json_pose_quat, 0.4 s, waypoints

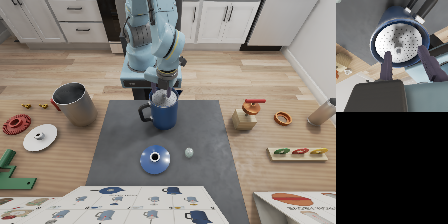R 419 137 177, 1 0 -100, -39 -92 0, 46. Camera 844 136 615, -61 1 -79, 0 100 1
{"arm": {"position": [0.419, 0.137, 0.177], "rotation": [0.001, 0.980, -0.197, 0.003], "gripper": 0.046}}

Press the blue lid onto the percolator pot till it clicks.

{"arm": {"position": [0.492, 0.129, 0.189], "rotation": [0.001, 0.980, -0.199, 0.002]}}
